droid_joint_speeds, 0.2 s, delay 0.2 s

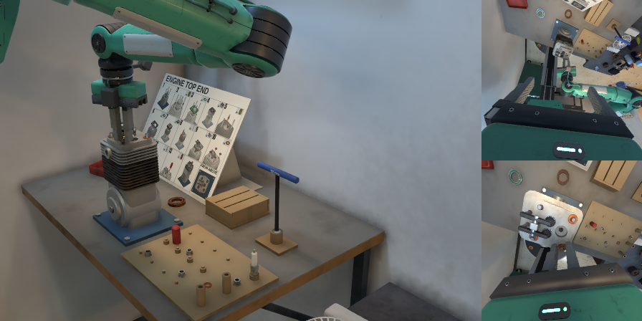R joints 60 40 -94 129 57 -87 -105, 361 -121 234, 0 0 -100, 28 -96 0, 17. L joints 112 -4 -119 50 -27 103 -135, 603 -61 559, -55 -7 -83, -1 -100 9, 110. Torso joints 822. Base. Camera -347 -987 610, 74 56 -38, 60 -80 -1

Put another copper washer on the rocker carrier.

[-0.01, 0.01, -0.01, -0.02, -0.02, 0.03, -0.02, 0.88, 0.00, 0.00, 0.00, 0.00, 0.00, 0.00, 0.00, 0.00, 0.000, 0.000, 0.000, 0.00]
